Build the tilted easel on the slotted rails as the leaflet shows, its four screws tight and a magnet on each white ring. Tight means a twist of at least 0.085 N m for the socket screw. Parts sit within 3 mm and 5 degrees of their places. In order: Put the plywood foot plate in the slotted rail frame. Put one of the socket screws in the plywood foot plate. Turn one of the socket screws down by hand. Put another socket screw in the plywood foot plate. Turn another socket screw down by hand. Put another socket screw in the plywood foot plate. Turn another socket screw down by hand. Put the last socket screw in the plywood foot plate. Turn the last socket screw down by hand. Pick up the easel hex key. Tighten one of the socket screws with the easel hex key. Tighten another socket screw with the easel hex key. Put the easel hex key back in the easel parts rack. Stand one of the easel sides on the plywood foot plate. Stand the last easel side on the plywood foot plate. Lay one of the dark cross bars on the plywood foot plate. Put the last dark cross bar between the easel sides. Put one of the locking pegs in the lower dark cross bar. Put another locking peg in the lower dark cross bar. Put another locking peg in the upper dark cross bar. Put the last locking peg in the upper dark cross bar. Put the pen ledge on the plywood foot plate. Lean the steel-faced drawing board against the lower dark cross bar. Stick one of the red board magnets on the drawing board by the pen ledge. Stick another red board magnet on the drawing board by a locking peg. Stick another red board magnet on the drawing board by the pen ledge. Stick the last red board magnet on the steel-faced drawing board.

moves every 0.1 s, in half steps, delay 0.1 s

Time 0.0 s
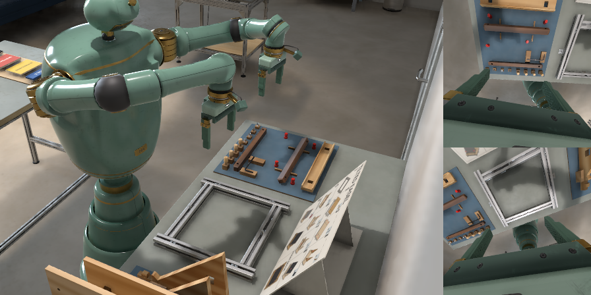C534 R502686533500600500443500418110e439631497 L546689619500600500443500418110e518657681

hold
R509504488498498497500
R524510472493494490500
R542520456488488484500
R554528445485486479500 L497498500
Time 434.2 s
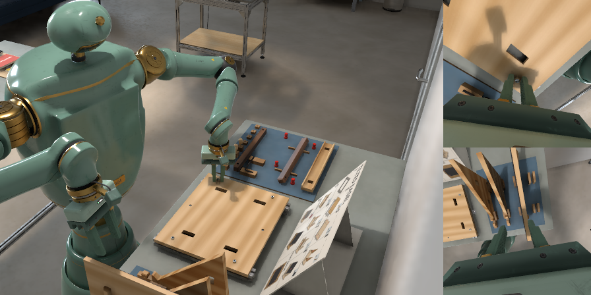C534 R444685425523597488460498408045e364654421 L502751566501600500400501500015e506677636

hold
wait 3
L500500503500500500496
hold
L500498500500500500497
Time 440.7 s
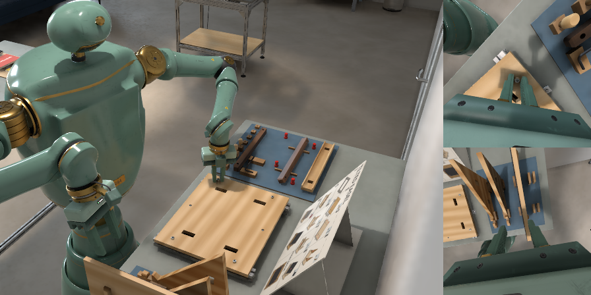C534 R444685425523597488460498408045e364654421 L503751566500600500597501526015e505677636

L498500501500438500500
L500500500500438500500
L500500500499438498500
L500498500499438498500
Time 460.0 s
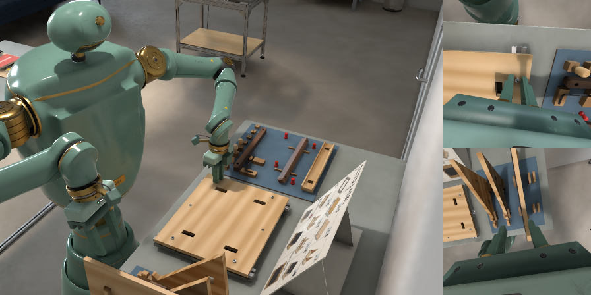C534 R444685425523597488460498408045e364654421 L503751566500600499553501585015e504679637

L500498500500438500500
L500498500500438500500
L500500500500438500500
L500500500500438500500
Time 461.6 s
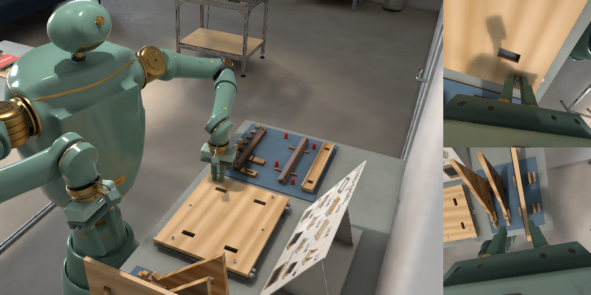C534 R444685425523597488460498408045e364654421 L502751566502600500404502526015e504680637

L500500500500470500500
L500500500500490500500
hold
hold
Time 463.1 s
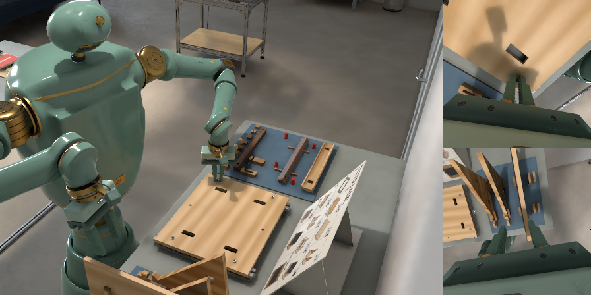C534 R444685425523597488460498408045e364654421 L502751566501600500400501501008e504680636

hold
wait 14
L500500500500506500500
L500500500500524500500
L500500500500542500500
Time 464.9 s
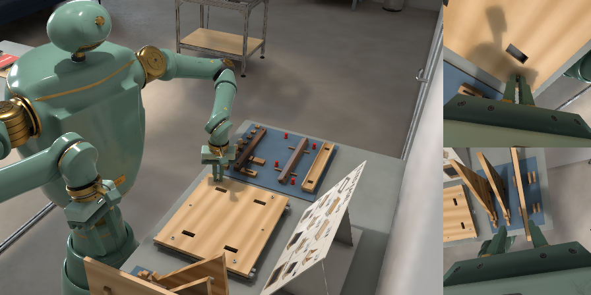C534 R444685425523597488460498408045e364654421 L502751566501600500400501503008e504680636

L500500500500544500500
L500500500500526500500
hold
hold
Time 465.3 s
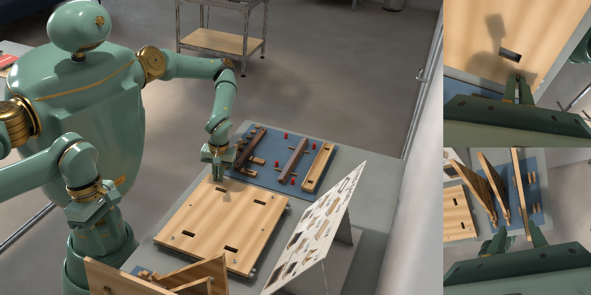C534 R444685425523597488460498408045e364654421 L502751566501600500404501528008e504680636

L500500500499500498507
hold
hold
hold
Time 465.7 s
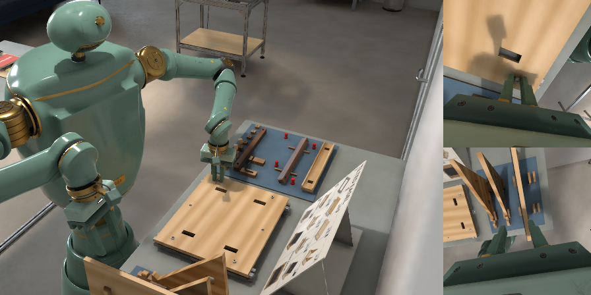C534 R444685425523597488460498408045e364654421 L502751566502600500404502529015e504680637

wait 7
L500482500500500500504
L501468502
L508462511
L517466522501502502500
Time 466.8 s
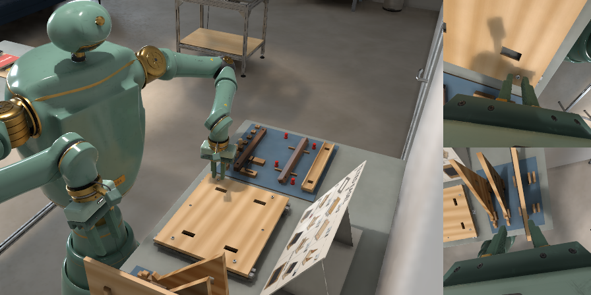C534 R444685425523597488460498408045e364654421 L502747566502600499404502529019e504678637

L529476536501506502500
L539486543501508502500
L542492546500508500500
L543494548500508500500
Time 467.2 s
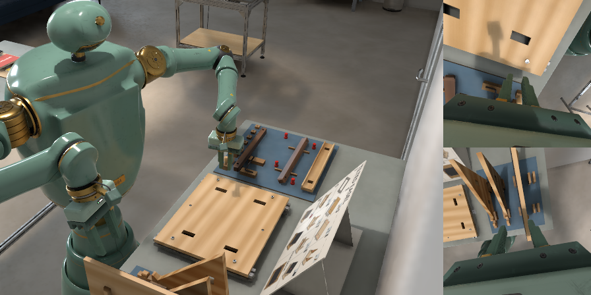C534 R444685425523597488460498408045e364654421 L510742574501600500406501533019e502670643

L544492549500508500500
L545488551498508501500
L545488551500508503500
L547490550501506502500
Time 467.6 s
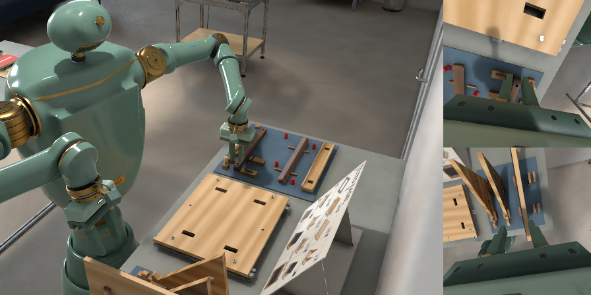C534 R444685425523597488460498408045e364654421 L519740585500600499408501539019e498661648

L544500549500504500500
L539512549
L536520548502502499500
L533524545
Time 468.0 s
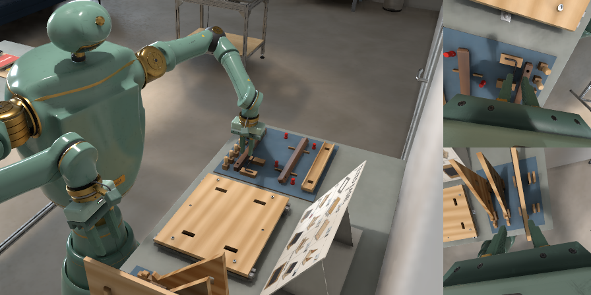C534 R444685425523597488460498408045e364654421 L527741594499600499409500541019e496656651

L526520535
L515512524
L507506512
hold
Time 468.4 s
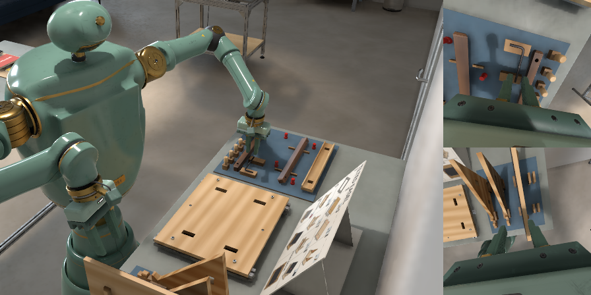C534 R444685425523597488460498408045e364654421 L533745601500600500409500542019e495656652

hold
hold
L499498498
L498498494 B500501501
L497498490 B500503503
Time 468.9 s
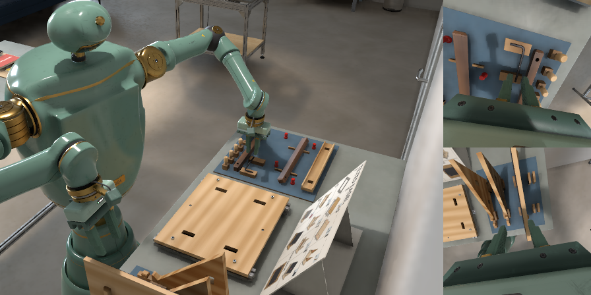C534 R444685425523597488460498408045e364654421 L533745601500600500409500542019e495656652

L496500485498502501500 B500504504
L498500481498504501500 B500505506
L498500477500504500500 B500506507
L496500471 B500508508
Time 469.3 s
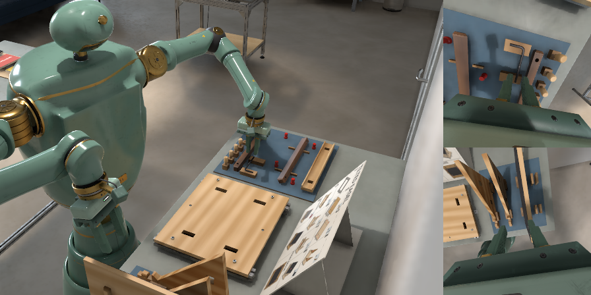C534 R448685427523597488461498408045e366654422 L533745601499600500409500542019e496657653

L495500466500504500500 B500509510
L494500465500504500500 B500510511
L493500460500504500500 B499511512
L492500456500506500500 B499512513
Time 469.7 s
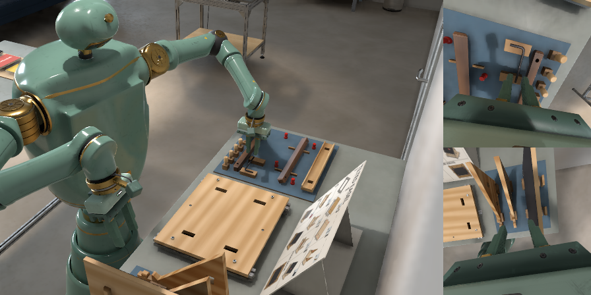C534 R454685432523597489464498407045e372654424 L533746601500600500409500542019e498662657

L491498452500506500500 B500513515
L492498449500506500500 B500514516
L492500446500506500500 B500515516
L491500444499508498500 B499516516
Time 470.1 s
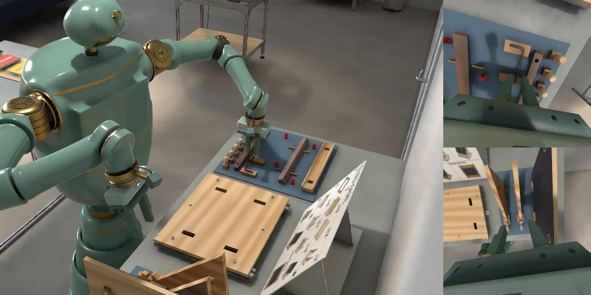C534 R462685439524597490468498405045e381654427 L533745601499600500409499541019e500668661

L492500442499508498500 B499516517
L492500442500506500500 B500516518
L491500437500506500500 B500517519
L491500437500508500500 B499517519
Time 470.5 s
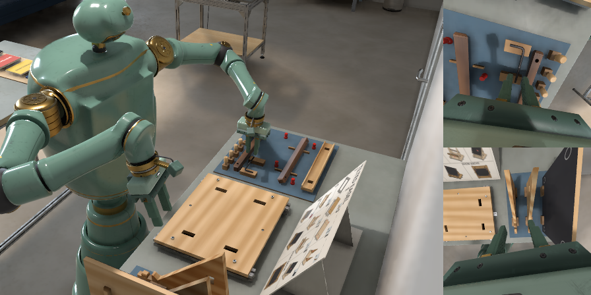C534 R472685448524597491473498404045e392654432 L533745601500600500409500541019e503676665

L489498438500508500500 B499518519
L488498440500508500500 B500517519
L489500438500508500500 B500517518
L491500437500506500500 B499517518
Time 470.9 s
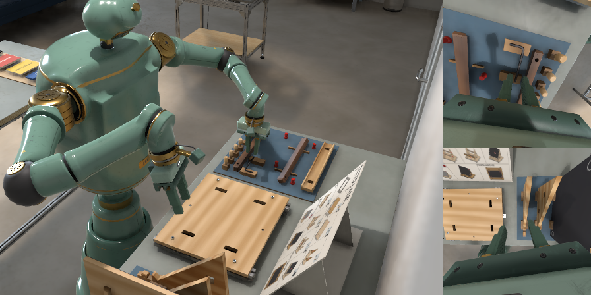C534 R482684459525597492479498402045e403654438 L533745601500600500409500542019e507683668

L490500440500506500500 B499517518
L489498441500508500500 B500517518
L490498443500508500500 B500516517
L493500443500506500500 B499515517
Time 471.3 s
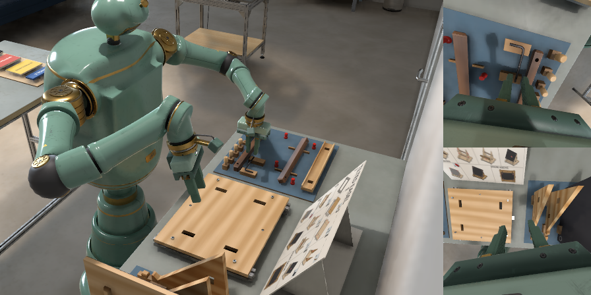C534 R492685470525597494484498401045e413654444 L533745601500600500409500542019e510687669

L492500446499506498500 B499514516
L491498452499506498500 B500514515
L492498456498506501500 B500513514
L493498458498504501500 B500512513
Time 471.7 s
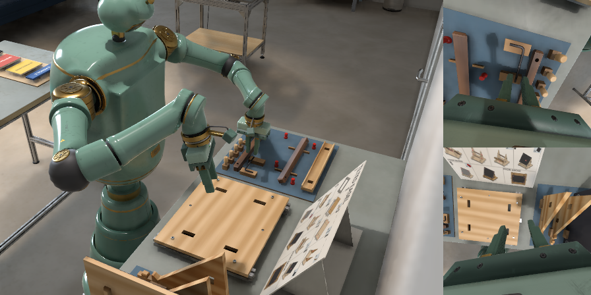C534 R499685479525597495489498401045e422654450 L533745601500600500409500542019e512690670

L493500460500504500500 B500511512
L493498463 B500510511
L495498469499504498500 B499508509
L495500474499504498500 B500507508
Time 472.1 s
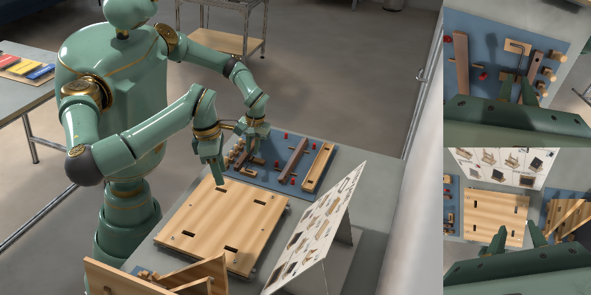C534 R504685486526597496492498400045e429654455 L533745601500600500409500541019e514692670

L496500478500504500500 B500506507
L497500482 B500505505
L498498487 B500504504
L498498494
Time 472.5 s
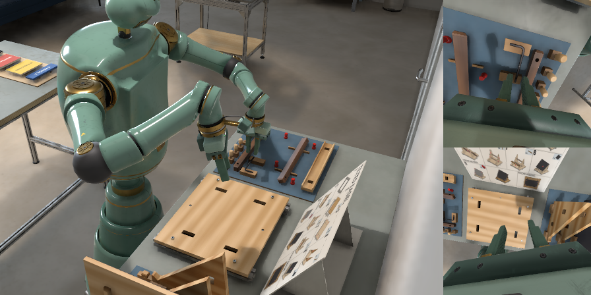C534 R507685490526597496494498400045e433654458 L533746601500600500409500541019e514692671

hold
hold
hold
hold
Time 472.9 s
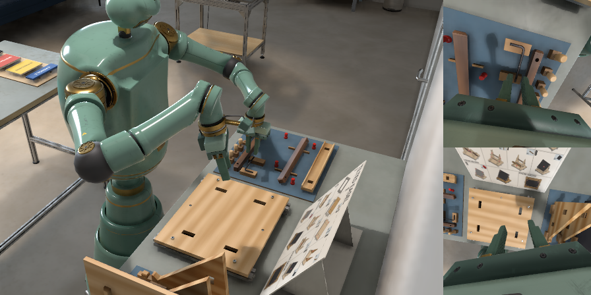C534 R507685490526597496494498400045e433654459 L533745601500600500409500541019e514692671

L498502501
L497516500
L496530498500502500500
L495536496
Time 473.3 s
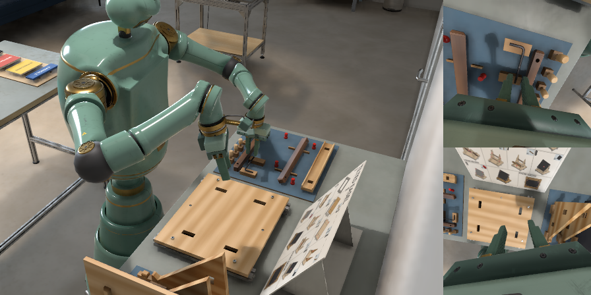C534 R507685490526597496494498400045e433654459 L533748601500600500409500541019e514693671

L495536496499502498500
L496532498
L498524501
L500520500
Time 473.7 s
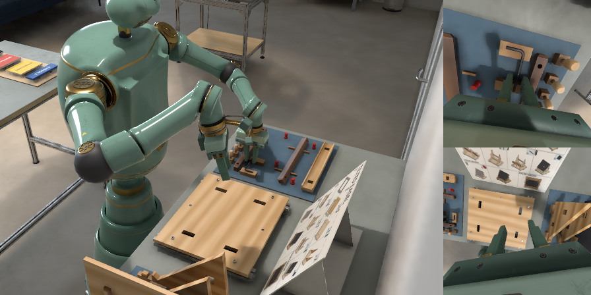C534 R507685490526597496494498400045e433654459 L532755601500600500409500542019e512697670

L500518500
L500510500
hold
hold
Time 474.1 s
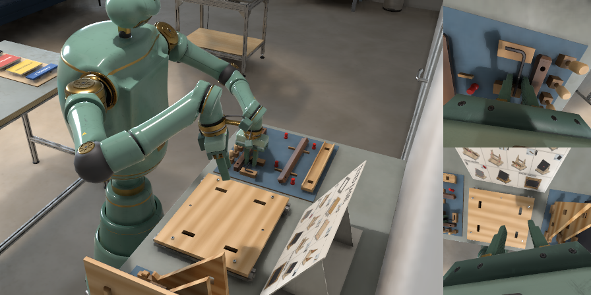C534 R507685490526597496494498400045e433654459 L532758601500600499409500542019e510699670

L498500501500500500496
hold
L498498501500500500496
hold
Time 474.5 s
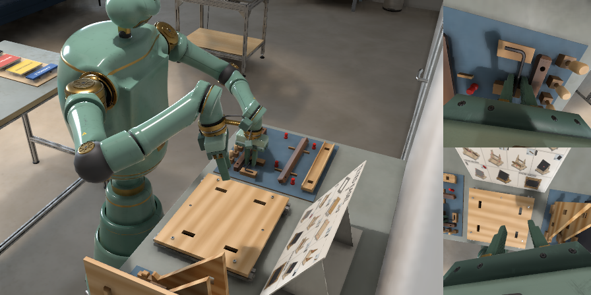C534 R507685490526597496494498400045e433654459 L532758601500600499409500542015e510699670

L500498500500500500497
L500500500
L500500500500500500497
hold
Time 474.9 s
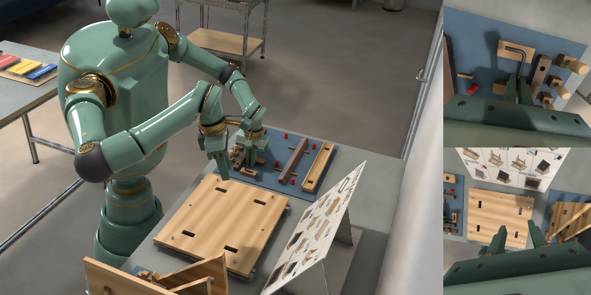C534 R507685490526597496494498400045e433654459 L532758601500600499409500542005e510699670

hold
hold
R502504516506502501479 L498488501
R506508535511504502500 L498476501500500500506
R511510552517504500500 L500464500
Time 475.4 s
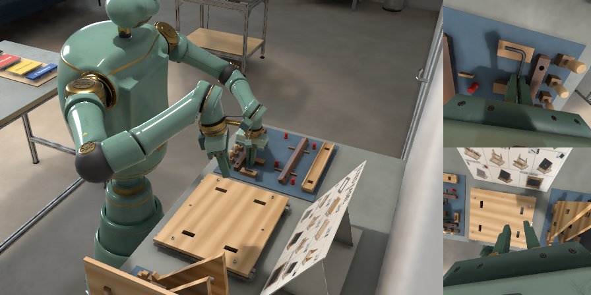C534 R508685493525597499493500400024e434654459 L532757601500600499409500542005e511699670

R514512562521506502500 L500456497
R513514565524506502500 L502452489495500504500
R513514565523506501500 L503454480488500507500
R513514565523506501500 L502454469482500509500
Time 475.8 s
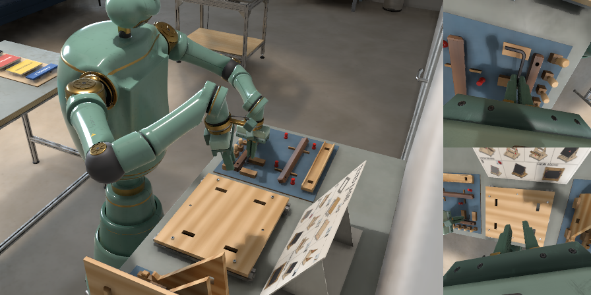C534 R511688505525596512489515402024e439656460 L533748599499600497409500542005e513694670

R514516566524506502500 L500454460477500509500
R514514566524508502500 L501454457476500511500
R513514565523508501500 L502454459476500511500
R513512565523506501500 L502454459476500511500
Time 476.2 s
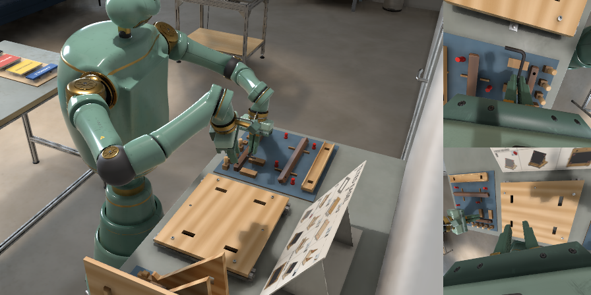C534 R514691519524593527483531407024e444659463 L533738591491598481409500542005e515692670

R515512564523506501500 L500456460476498511500
R515512564523506501500 L496458461474498512500e497508492
R514512562523506501500 L490460463474500512500
R513512565523506501500 L488460464476500511500
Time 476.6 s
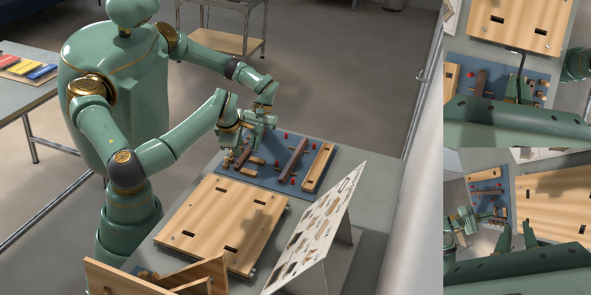C534 R518694533525588541479546414024e449664466 L532729582483592463409500542005e515692668

R512512566523508501500e520538520 L488460464476500511500
R513512565523508501500 L488460464476500511500
R515514564523506501500 L488460464476500511500
R516512562524506499500 L488458464476500511500
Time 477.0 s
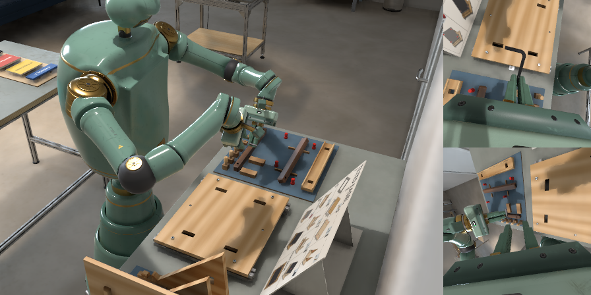C534 R521697547527580553474559424024e454671470 L530720575476582448409500542005e514694667

R517510560523506501500 L488460467476500511500
R512508546518506501500 L489470476482500509500
R507506530513504500500 L492480483488500507500
R502502516
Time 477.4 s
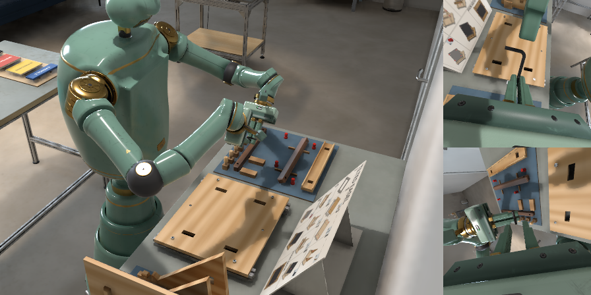C534 R524699558528572563470569434024e457678475 L528713569471572437409500542005e514696665

L498496497
hold
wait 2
R501504504
R503510508
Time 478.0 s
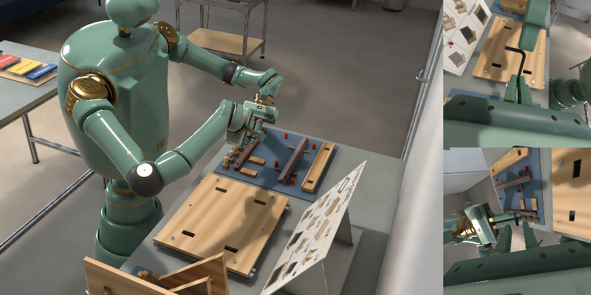C534 R524700559529571564470571436024e458679476 L527713568470570436409500542005e514696665

R505516514
R505518516
R503518518
R505518516
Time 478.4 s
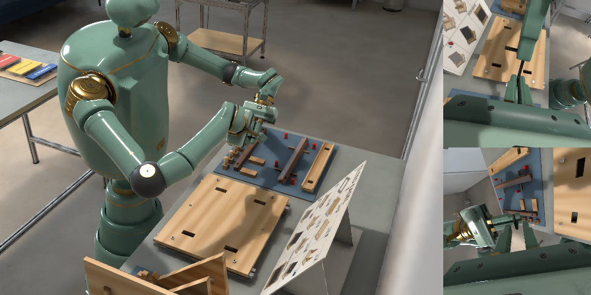C534 R525703562529571565470571436024e459681478 L527713568470571436409500542005e514696665

R506518518
R506518518
R505512514
R503508510
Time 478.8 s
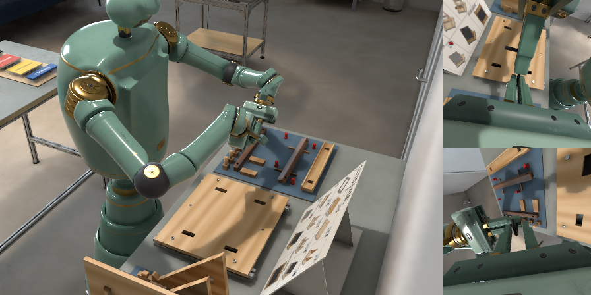C534 R527707566529571564470571436024e460683480 L527713568470571436409500542005e514696665

hold
hold
hold
hold
hold
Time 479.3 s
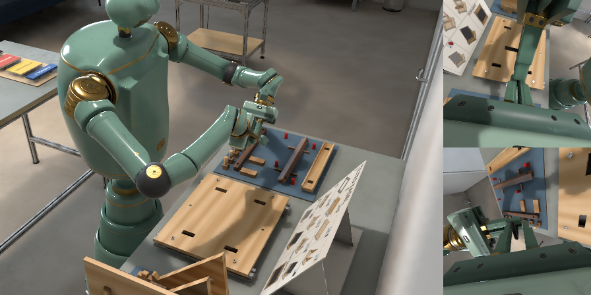C534 R527708567529571564470571436024e461684481 L527713568470571436409500542005e514696665

R500498500500500500476
hold
hold
hold
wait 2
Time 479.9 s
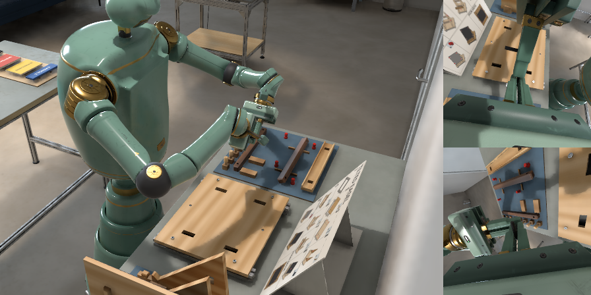C534 R528708567529571565471571436005e461684481 L527712568470570435409500542005e514696665

L506484515500500500519
L513468530
L517462542
L515472546502500499500
